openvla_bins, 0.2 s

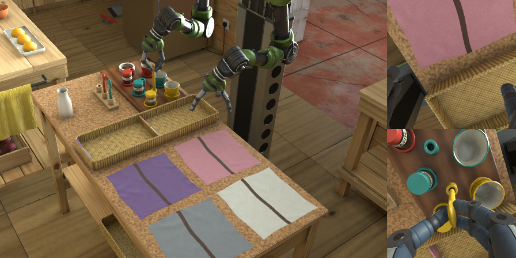R -175 -267 1990, -4 79 62, 97 -13 22, 3, tips 0 -10 145, 12 10 146, -12 10 146. L 70 -83 1831, -8 80 59, -99 -2 -12, 126, tips 0 75 145, 12 -74 147, -12 -74 147. Base. Camera 1183, 3 -79 -61

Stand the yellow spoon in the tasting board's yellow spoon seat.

128 134 133 128 128 128 0 128 128 128 128 128 128 128 128 128 128 128 128 128 128 128 255 128 128 128 128 128 128 128 128 128 128 128 128
